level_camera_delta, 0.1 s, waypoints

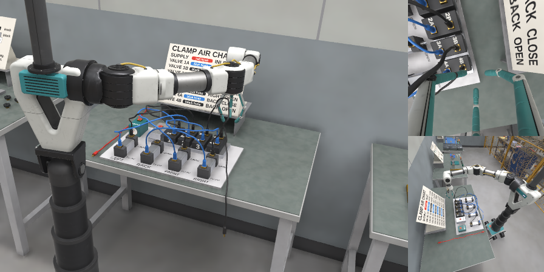R 157 814 1645, -1 100 0, 90 1 44, 51, tips 0 -32 199, 27 16 200, -28 16 199. Base. Camera 1803, 2 48 87, 100 -5 0

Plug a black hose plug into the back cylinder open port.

R508495499500500500501t500500500i500501500m499501500 B500500500
